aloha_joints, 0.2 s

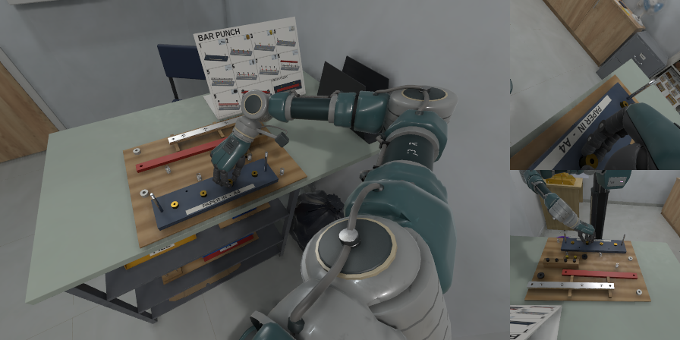R joints 53 84 -66 103 123 -63 -81, 418 -308 843, 6 5 -100, 9 99 6, 8, tips 15 35 124, 24 57 126, 6 59 125, -10 43 56, -22 42 51. Torso joints 630. Base. Camera 104 -63 1348, 43 -48 -76, -75 -67 0
[0.917, 1.461, -1.150, 1.793, 2.147, -1.100, -1.413, 0.09, 0.015, 0.035, 0.124, 0.024, 0.057, 0.126, 0.006, 0.059, 0.125, -0.010, 0.043, 0.056, -0.022, 0.042, 0.051, 0.630, 0.000, 0.000, 0.000]

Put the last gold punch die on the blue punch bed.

[0.913, 1.467, -1.151, 1.797, 2.148, -1.102, -1.419, 0.00, 0.016, 0.048, 0.120, 0.022, 0.050, 0.123, 0.006, 0.052, 0.122, -0.011, 0.042, 0.056, -0.021, 0.042, 0.051, 0.630, 0.000, 0.000, 0.000]
